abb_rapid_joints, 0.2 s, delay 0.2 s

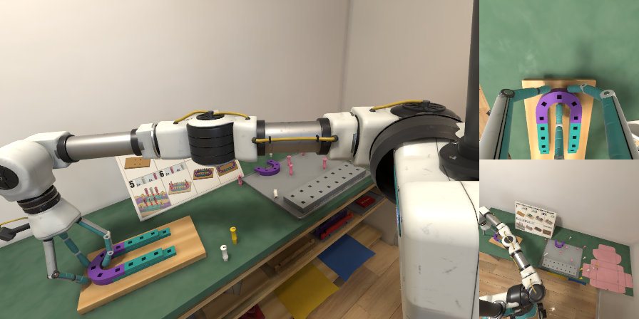R joints 104 -17 -86 21 -95 96 -78, 696 173 841, 0 -6 -100, 44 -90 5, 41, tips 0 -27 199, 23 14 199, -23 14 199. Torso joints 207. Base. Camera 159 288 1271, 48 -76 -44, -87 -49 -11
MoveAbsJ [104.0,-17.5,-86.1,20.6,-94.5,95.9,-78.3], vmax, fine, tool0;
g_MoveTo 41.2;
Set_thumb [0.0,-27.1,199.3];
Set_index [23.2,13.5,199.2];
Set_middle [-23.3,13.7,199.2];
Set_torso [206.9];
Set_base [0.0,0.0,0.0];

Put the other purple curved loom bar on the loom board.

MoveAbsJ [105.7,-1.0,-84.4,47.1,-92.2,99.5,-66.7], vmax, fine, tool0;
g_MoveTo 54.3;
Set_thumb [0.0,-34.5,199.6];
Set_index [29.5,16.8,199.3];
Set_middle [-29.4,16.8,199.2];
Set_base [0.1,0.2,0.0];
